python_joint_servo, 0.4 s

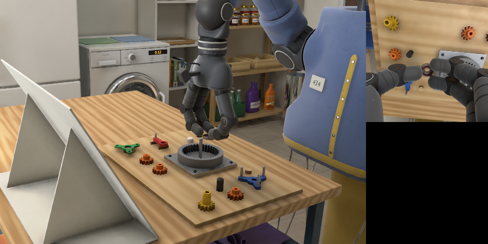R joints 142 1 -128 102 -43 43 -82, 685 137 120, 1 1 -100, 7 -100 -1, 9, tips 0 -18 159, 15 13 160, -15 13 160. Torso joints 481. Camera 1212 892 450, -50 -81 -31, -86 51 3
arm.servo_j([2.470, 0.017, -2.236, 1.776, -0.744, 0.750, -1.435])
arm.gripper.move(0.009)
arm.move_thumb(0.000, -0.018, 0.159)
arm.move_index(0.015, 0.013, 0.160)
arm.move_middle(-0.015, 0.013, 0.160)
torso.move(0.481)

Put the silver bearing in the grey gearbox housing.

arm.servo_j([2.502, 0.174, -2.228, 1.951, -0.796, 0.693, -1.467])
arm.gripper.move(0.000)
arm.move_thumb(0.000, -0.011, 0.155)
arm.move_index(0.015, 0.007, 0.157)
arm.move_middle(-0.015, 0.008, 0.158)
